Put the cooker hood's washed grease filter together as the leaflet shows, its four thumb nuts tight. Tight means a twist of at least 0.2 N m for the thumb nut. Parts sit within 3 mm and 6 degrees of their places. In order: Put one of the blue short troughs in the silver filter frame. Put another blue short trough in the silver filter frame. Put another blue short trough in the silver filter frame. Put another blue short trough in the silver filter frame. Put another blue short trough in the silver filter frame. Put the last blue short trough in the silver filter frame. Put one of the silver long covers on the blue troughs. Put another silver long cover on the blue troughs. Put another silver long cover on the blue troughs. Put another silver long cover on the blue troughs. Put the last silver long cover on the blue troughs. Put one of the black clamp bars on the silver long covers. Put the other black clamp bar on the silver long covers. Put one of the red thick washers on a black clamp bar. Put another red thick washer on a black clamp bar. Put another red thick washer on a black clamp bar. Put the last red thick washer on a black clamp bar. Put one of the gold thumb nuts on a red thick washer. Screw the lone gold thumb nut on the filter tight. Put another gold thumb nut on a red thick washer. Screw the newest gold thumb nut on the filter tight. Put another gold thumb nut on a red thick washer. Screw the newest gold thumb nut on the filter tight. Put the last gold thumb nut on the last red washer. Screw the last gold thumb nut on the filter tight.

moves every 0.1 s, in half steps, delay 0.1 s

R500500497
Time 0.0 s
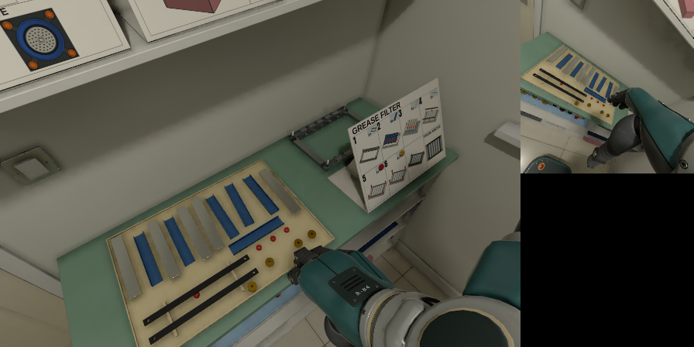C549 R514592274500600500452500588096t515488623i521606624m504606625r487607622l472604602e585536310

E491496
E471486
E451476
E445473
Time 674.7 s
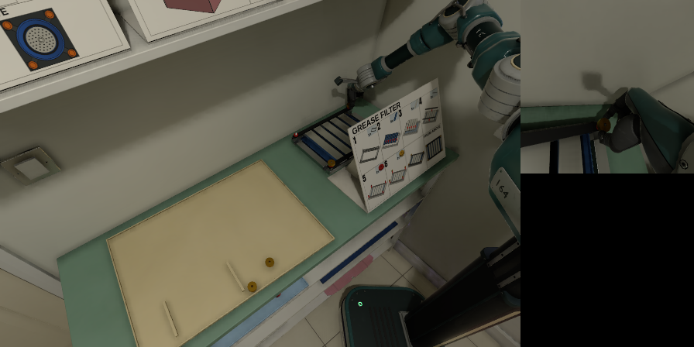C549 R584683506500600501502499600011t513528624i515563626m507545562r490543556l478541551e626574442

Rt500498500i499501500
Rt500498500i499501500
Rt500497500i499502500
Rt500498500i500502500
Rt501500500
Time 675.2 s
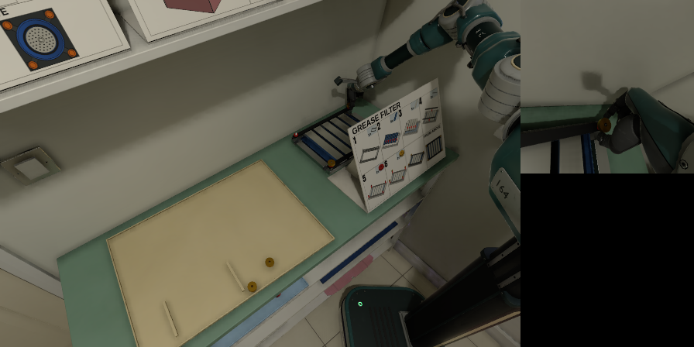C549 R583683506500600501502499600016t512524624i515566626m507545562r490543556l478541551e626574442

Rt501502500i500502499m500499505r500498504l500500503
Rt502502500i500501499m500499506l500499503
Rm500500506r500498507l501498506
Rm499501504r500500504l500499504
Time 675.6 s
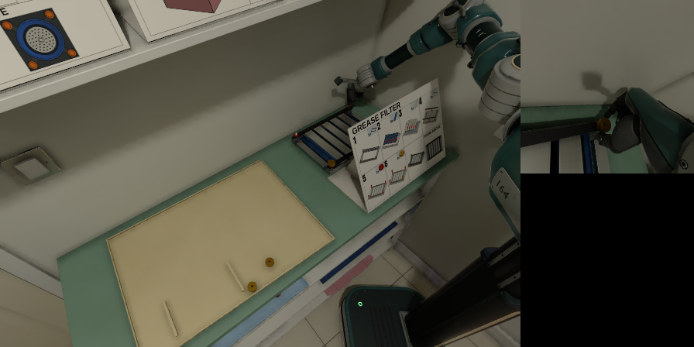C549 R584683506500600501503499600015t514526624i515568625m507544567r490541559l478541553e626574442

Rm500500502r500500503
Rm500500502r500500502l500500502
Rm500500502
hold
Rm500500502r500499501
Rm500499501
Rm500499501
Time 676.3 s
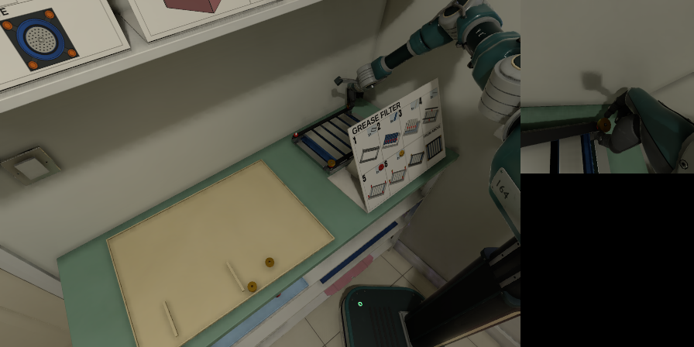C549 R584683506500600501502499600015t514526624i515568625m507544572r490540565l479540558e626574442

Rm500499501
hold
R500498498500498500500
hold
R502498496500498500500
Rt501501500
hold
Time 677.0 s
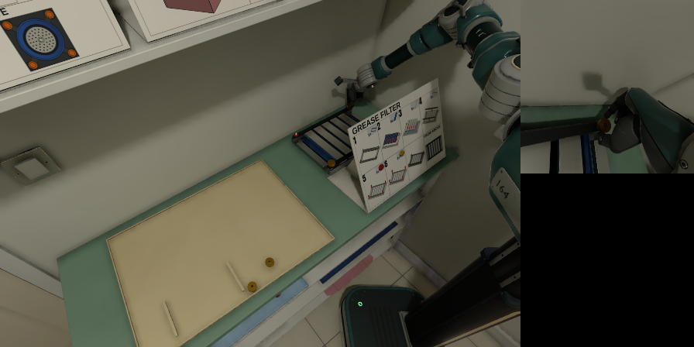C549 R583682506500600501501499600015t514525624i515568625m507543573r490540565l479540558e626574442

R502498496
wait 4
Rt500504500i500496500m500500501r500500501l500499501
hold
Rt500499500i500496500
Rt500501500i500499500
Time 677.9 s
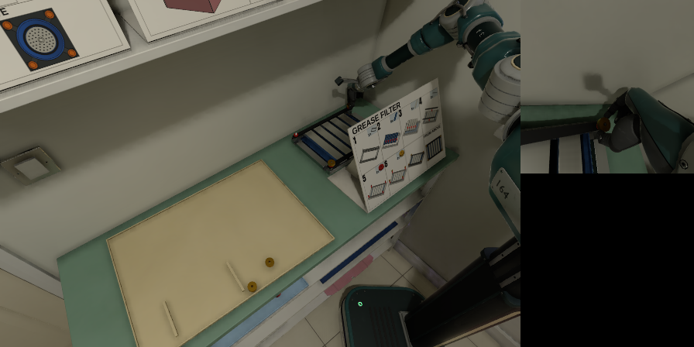C549 R584682506500600500501499600012t515527625i515566625m507543574r490540566l478539559e627574441

Rt501506499i501495499
Rt501511497i501491497m500500497r500500497l501501498
Rt501514496i502488496
Rm500500497r500500497l501501497
Rm500500497r500500497
Rm500500497r500500497l500500498
Ri501489497m500500497r500500497l500500498
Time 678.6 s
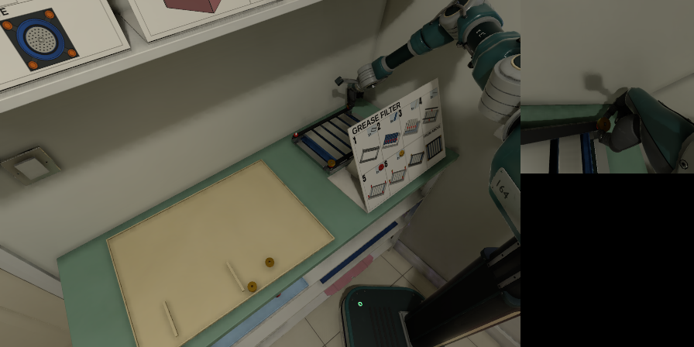C549 R584683506500600500501500600010t515529624i516564625m507543570r490540562l479540556e627574441

hold
Rm500500497r500501497l500501498
hold
hold
Rm500501498r499501498l500501498
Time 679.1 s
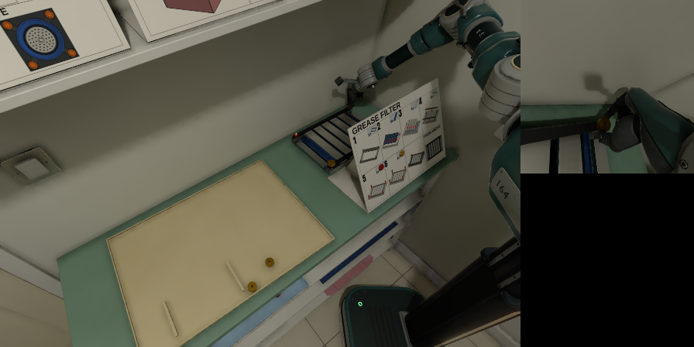C549 R584683506500600501501499600010t515529624i515564625m507543566r490541558l479541553e627574441

hold
hold
Rm500501498r500502499
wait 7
R502498496500504500500
R502498496500512500500
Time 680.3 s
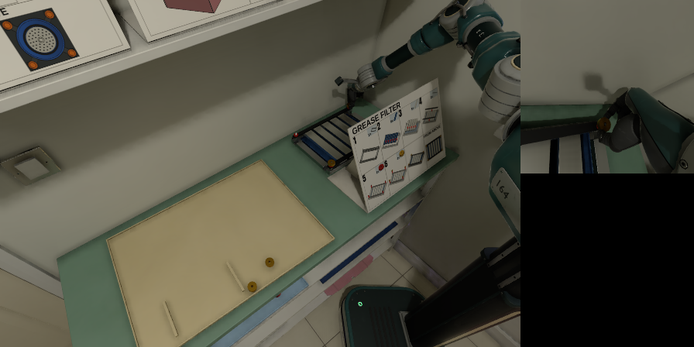C549 R584683506500600501501499600011t515529624i515564625m507545562r490543556l478542551e627574442

R500498496500520500500
R500496498502522500500
R502496496500522500500
R502498496500524500500
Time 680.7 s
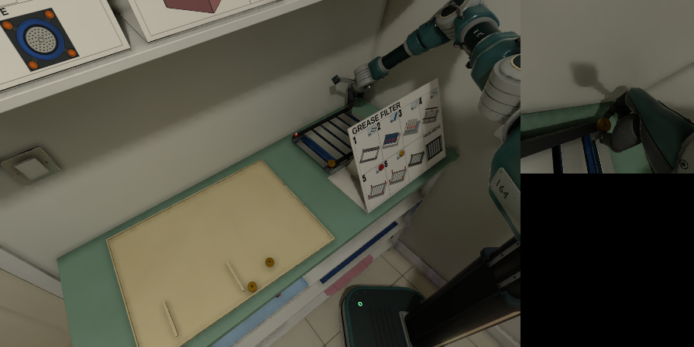C549 R584682506500600501515499599011t512528624i515564625m507545562r490543556l478542551e625574442

R502498496500524500500t505513497
R502498496500522500500
R502498496500522500500
R502498496500522498500t508513497
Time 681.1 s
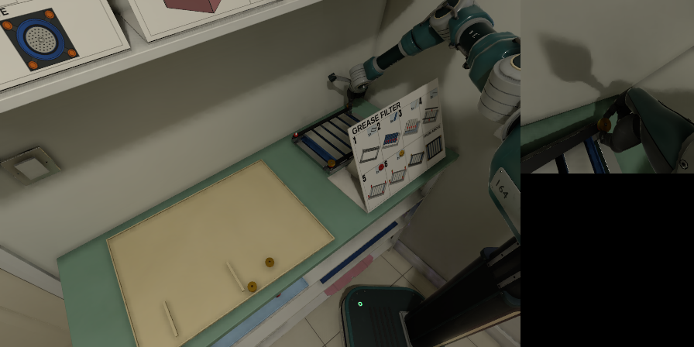C549 R584683506500600501531499595011t511528624i516564625m507545562r490543556l478542551e621575442

R500498496500522500500
R498498498500522500500
R498498498500522500500
R498498498500522500500
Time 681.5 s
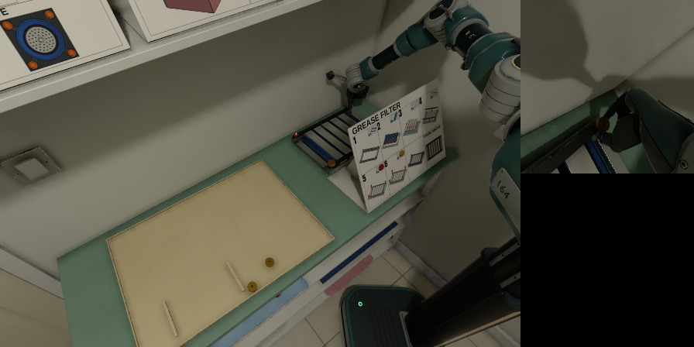C549 R584683506500600501546499589011t512528624i515563625m507545562r490543556l478542551e617575443

R498498496500524500500
R498498496500524500500t508514497i501490497
R498496498500522500500
R498496496500522500500
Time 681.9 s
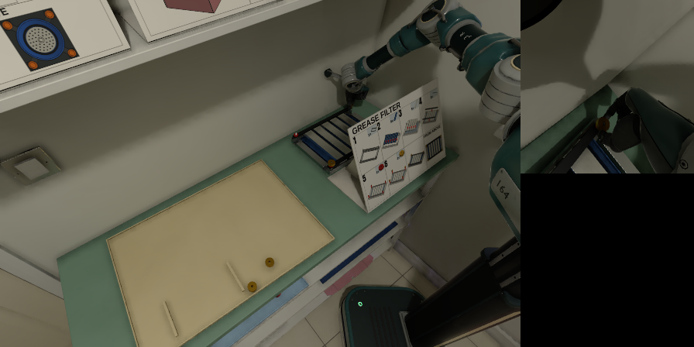C549 R584683506501600501560499580010t512529624i515563625m507545562r490543556l478542551e613576443

R498498496500522500500
R500498496500522500500
R502498496500522500500
R502498494500524500500t508513497
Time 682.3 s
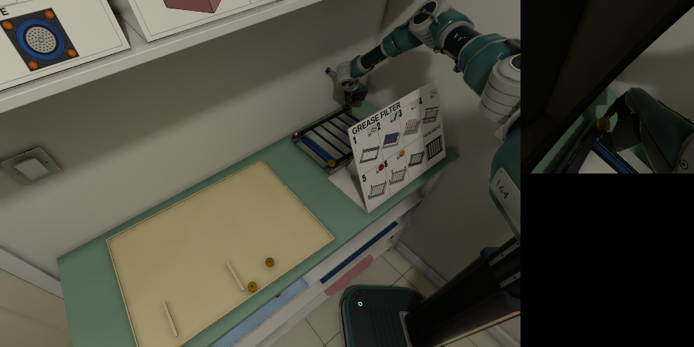C549 R584683506501600500572499570010t513529624i515564625m507545562r490543556l478542551e608577443

R502496494500524500500
R502496496500522500500
R502498494500518500500
R500498496
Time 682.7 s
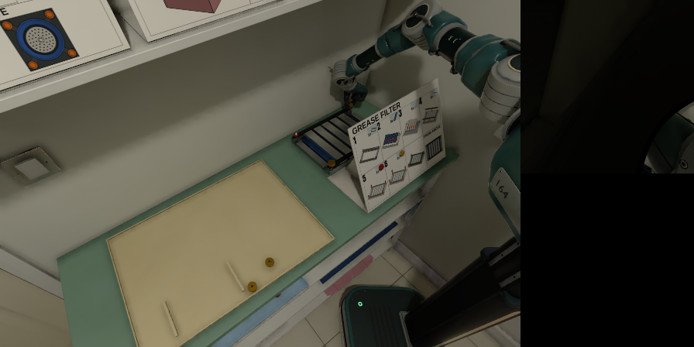C549 R584683505501600500582499557010t513529624i515564625m507545562r490543556l478542551e604578443

hold
hold
R502498498t504506499i501494499
Rt501500500i500500501
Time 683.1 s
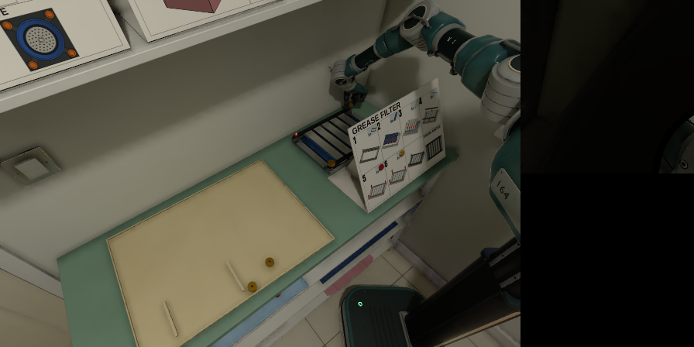C549 R584683505501600500583499555009t514530624i515564625m507545562r490543556l478542551e603578443

R500498498t500499500i500501500
Rt500498500i500502500
hold
hold
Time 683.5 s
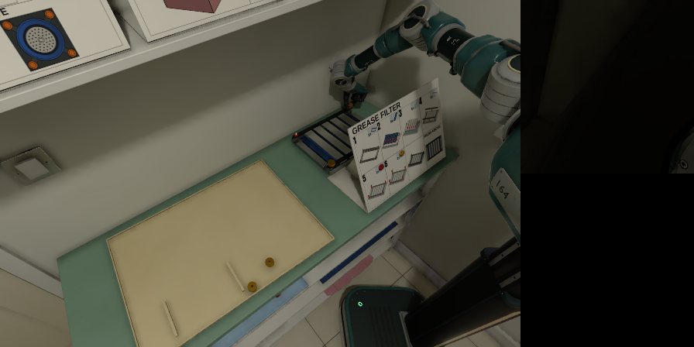C549 R584683505501600500583499555013t513528624i515566625m507545562r490543556l478542551e603578443

hold
Ri500500499
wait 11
R504496496
hold
R504496496
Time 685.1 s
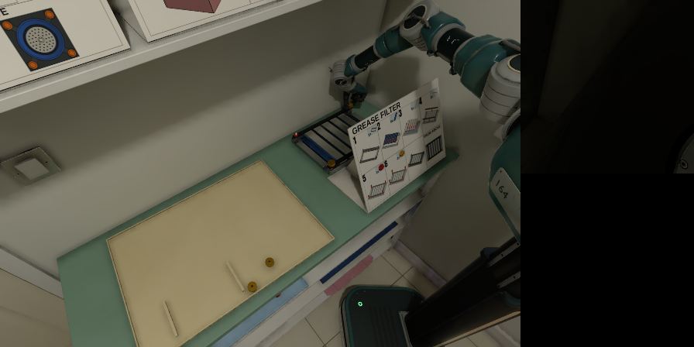C549 R584683505501600500583499555014t514527624i515567625m507545562r490543556l478542551e603578443

Ri500499501
hold
R502496496500496500500i500499500
R502496496500480500500
R500498496500460500500
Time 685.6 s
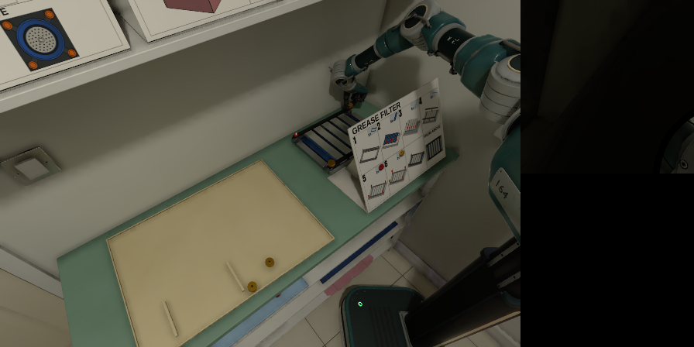C549 R584683505501600500583499556013t514527624i515566625m507545562r490543556l478542551e604578443

R500498494500450500500i500499500
R498498494500448500500
R498498494500444502500
R498498496500438502500i500497500
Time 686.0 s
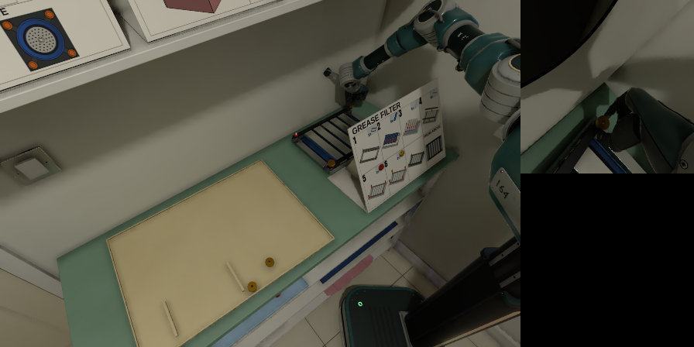C549 R584683505501600500560499580014t514527624i515567625m507545562r490543556l478542551e613576443

R498498494500436500500i501497499
R496498494500438500500i501496499
R494498494500438502500
R494498494500438502500i501494499
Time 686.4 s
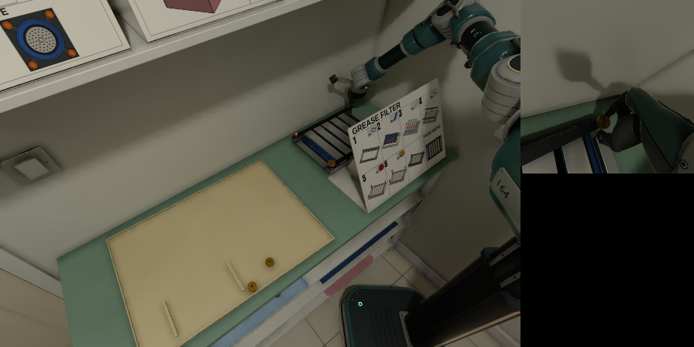C549 R584683505501600501519499598014t514527624i514569625m507545562r490543556l478542551e622573442

R494498494500440502500
R496498494500442500500i501493499
R498498494500446500500i501492498
R500498496500454502500
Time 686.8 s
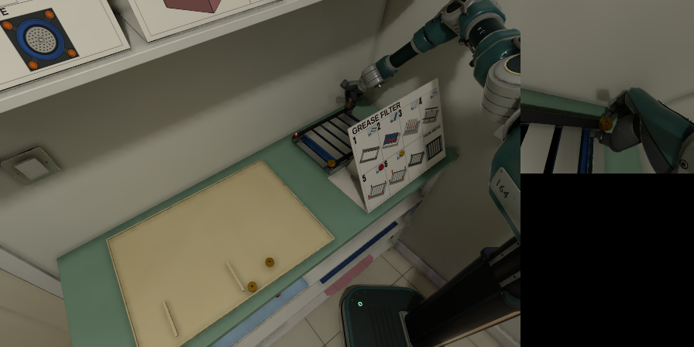C549 R583682505501600501474499597014t514527624i514568626m507545562r490543556l478542551e627571441

R502498498500464502500
R506498500500470500500i501494499
R506498500500472500500
R504498500500472500500
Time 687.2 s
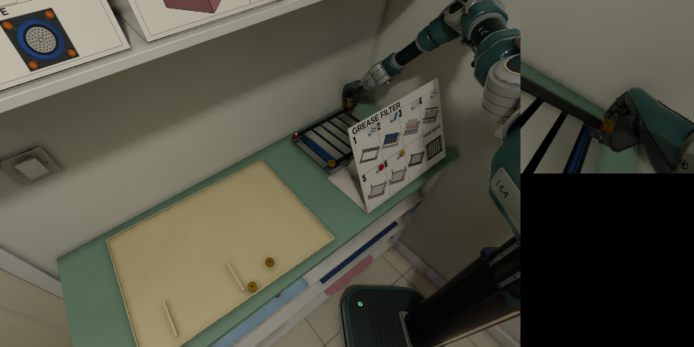C549 R582683505500600501447499585012t514527624i515565625m507545562r490543556l478542551e629571441

R504498498500470500500i501495499
R502498498500470500500
R502496500500470500500i501496499
R502496498500470500500
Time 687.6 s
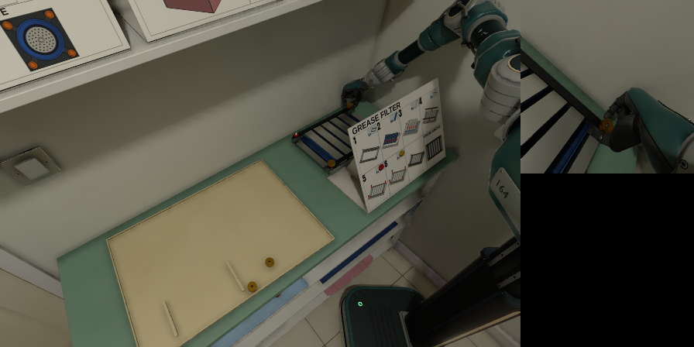C549 R583683505500600501429499571012t514527624i515564625m507545562r490543556l478542551e629573441

R504496498500470500500
R502496498500470500500
R502496496500470500500i500497499
R500496496500480500500
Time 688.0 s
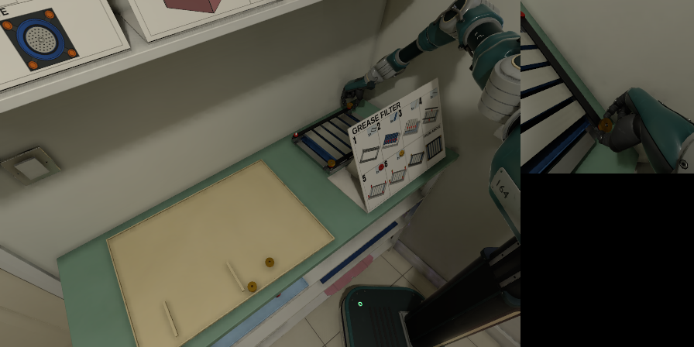C549 R583683505500600501415499553013t514527625i516565625m507545562r490543556l478542551e626574442

hold
R500494494
R502494492
Rt500502499
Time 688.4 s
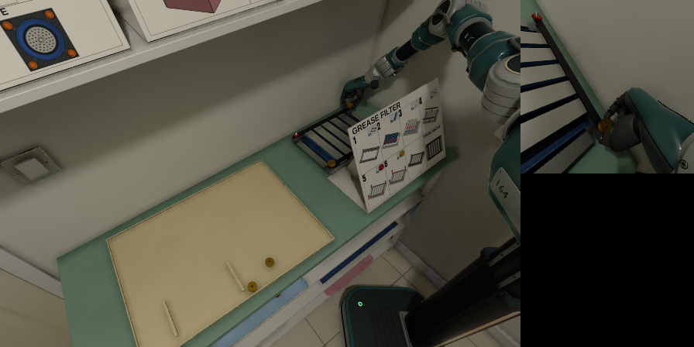C549 R583683506500600501411499545013t514526625i515564624m507545562r490543556l478542551e621574442

R500496492i501498500
hold
Rt500501500
hold
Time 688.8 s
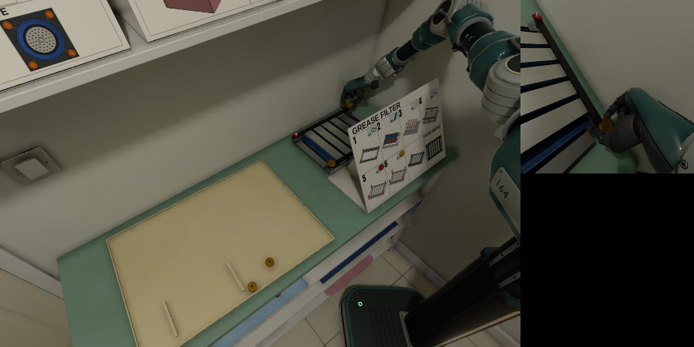C549 R583683505500600501411499545013t514527624i516565625m507545562r490543556l478542551e621574442

hold
Rt502503500i500498500m499498512r500497510l501497508
Rt502506499i500496499m499498510r500497508l501498506
Rm500500505r500499504l500499503
Ri500495499m500501498r500501498l500501498
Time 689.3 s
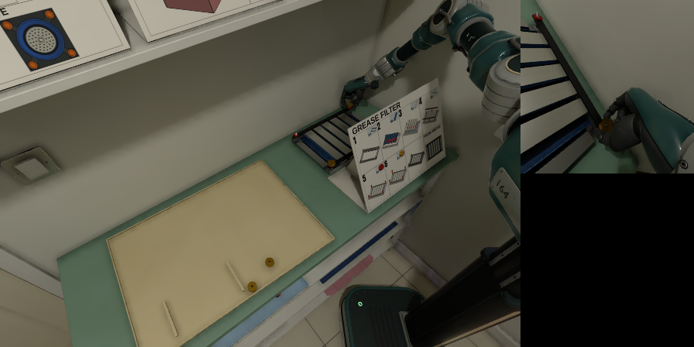C549 R583683505500600501411499545011t515528624i516565625m506543571r490540563l479539557e621574442

Rt501505499m500500497
R500494494m500500497r500501497l500501498
hold
hold
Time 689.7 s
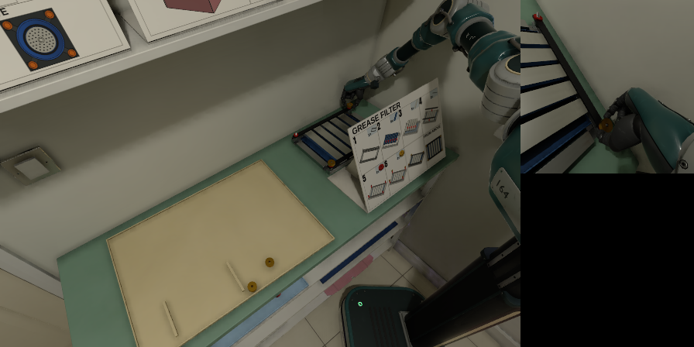C549 R583683505500600501411499545011t515528624i515565625m506544568r490542560l479540554e621574442

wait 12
R500496494500506500500
R500496494500522500500
R500496494500536500500
R502494496502540500500
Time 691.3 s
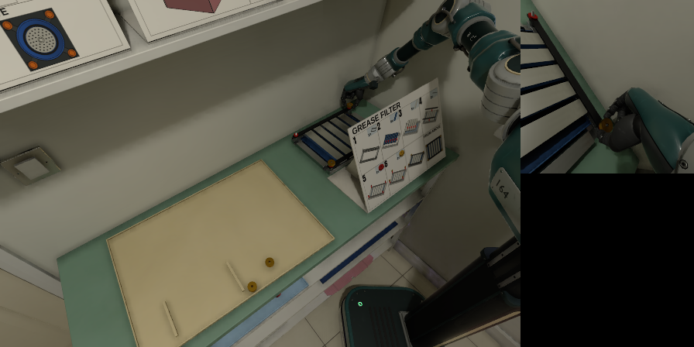C549 R583683505500600501414499551011t514528624i515565625m506544567r490542559l478541554e623573442

R502496496502540500500
R500496496500540500500
R502496498500538500500
R502498498500534500500i501495499m500500499
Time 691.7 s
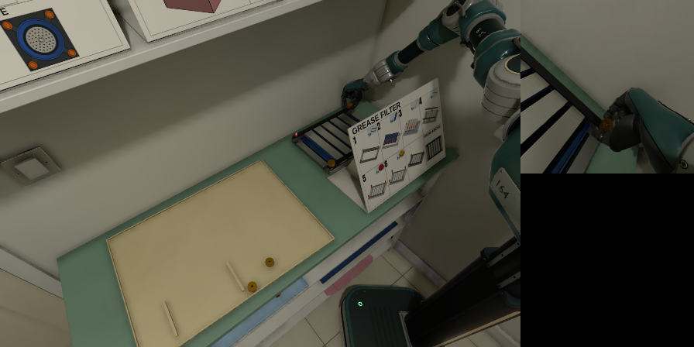C549 R583683505500600501433499574010t515530624i515565625m506544567r490542559l478541554e628571441

R502498498500534500500t500504499i501494498l500500499
R502498498500534500500t500503499r500500499
R502498496500532498500t500504499i500494498
R502498496500532498500t501505499i500493498m500501498r500501498l500501499
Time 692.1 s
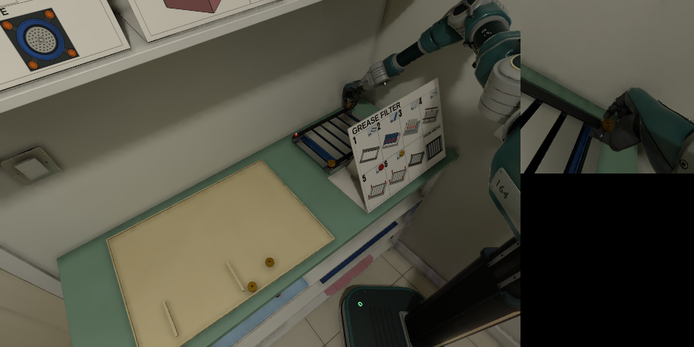C549 R582683505499600501454499589008t515531624i516564625m507544566r490542559l478541553e632573440

R502498498502538500500t501506499i500492498
R504498498502548500500t501507498i501490497m500501498r500501498l500501498
R504498498500554498500t501508498i501490497
R504498498500554498500i501490497m500500499
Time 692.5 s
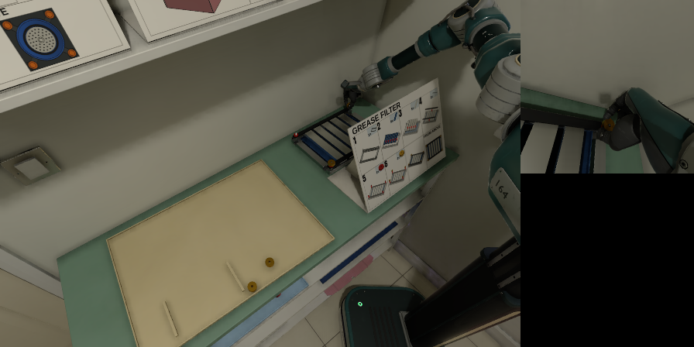C549 R581683505500600501481499598005t515533623i516563624m507545564r490543557l478542552e632576440

R502496500500560500500
R502496498500566500500t500505499i501491498
R502496498500570498500t501506498
R502496498500566498500t500506498i501492498
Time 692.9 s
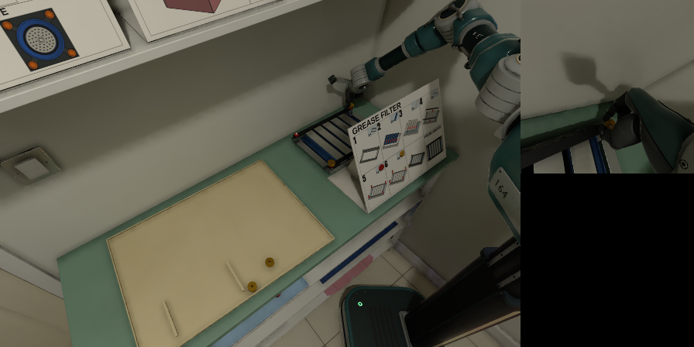C549 R581683505500600500524500597000t516537622i516559624m507545563r490543556l478542551e623576442

R502498498500560498500i501492498
R504496496500556500500t500503500
R502496494500554500500
R502496496500550498500t500503500i500493498
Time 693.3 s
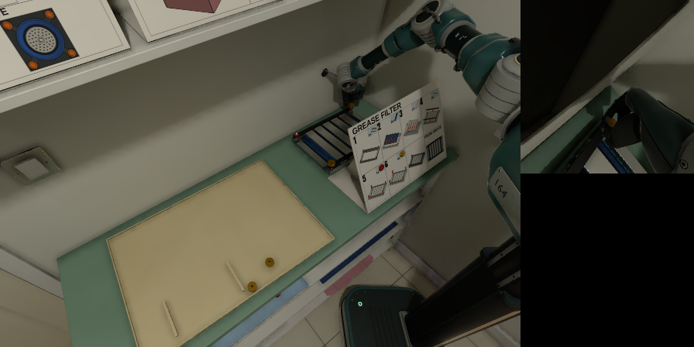C549 R581683506500600500564500577000t516542621i517555624m507545563r490543556l478542551e609576443

R502498496500546498500t500504499i500493498
R502498496500546500500
R502496494500492500500t500505499i500493498
Rt500506498
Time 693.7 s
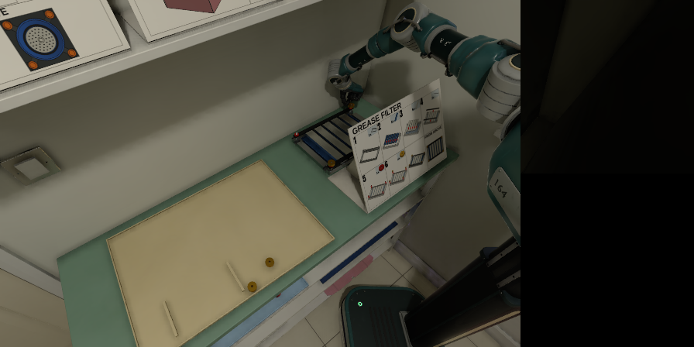C549 R580682507501600500587499550000t516542622i517553624m507545563r490543556l478542551e596579442

Ri501493497
Rt501507498i501493497
hold
R502496496
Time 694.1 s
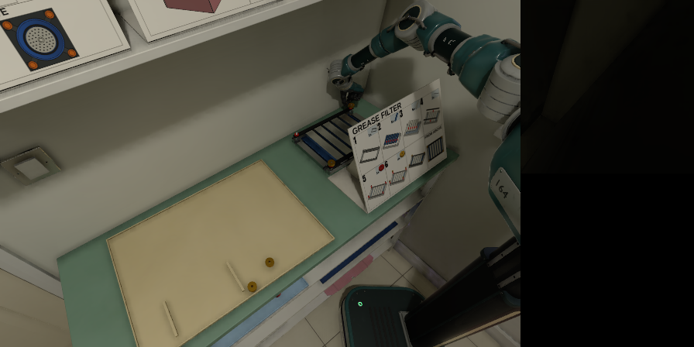C549 R580682507501600500580499560000t515542622i517552623m507545563r490543556l478542551e600578442

Rt500502499i500498499m500500502r500499502l501499501
Rt500492501i499508501m500499507r500497504l501499503
Rt499486502i498514502m500499506r500498508l501497506
Rt500486502i498516502m500499508r500499507l501498507
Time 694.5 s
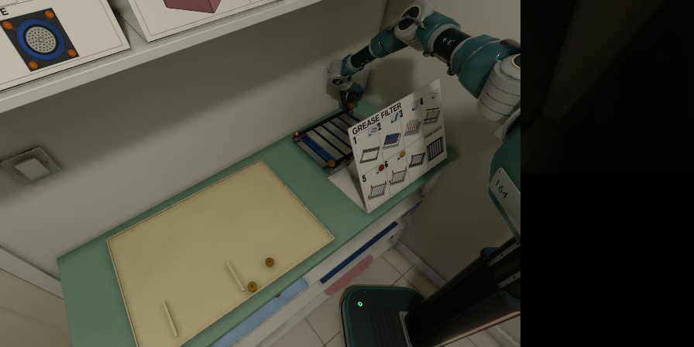C549 R580682507501600500580499560000t515538623i517554623m507544567r490541559l479541553e599578442

Rt500491501i498516502l500499505
Ri498515502r500500502
Ri499511501m500500502r500500501l500500501
Ri500501500r500500501
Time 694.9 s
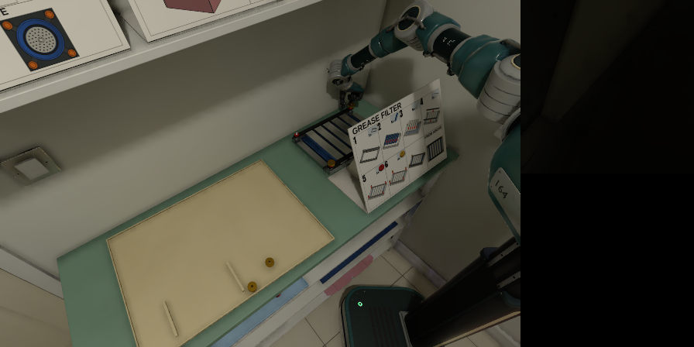C549 R581682507501600500580499560015t515527625i515571626m507543573r490540565l479539559e599578442

Ri500496500
Ri500494500
hold
hold
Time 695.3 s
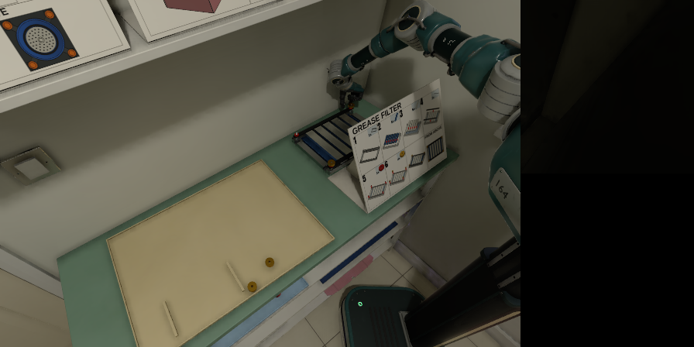C549 R580682507501600500580499560015t515526625i515569626m507543574r490540566l479539559e599578442

hold
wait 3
R504496494500490500500
R506496494500474500500
R508496496500462502500
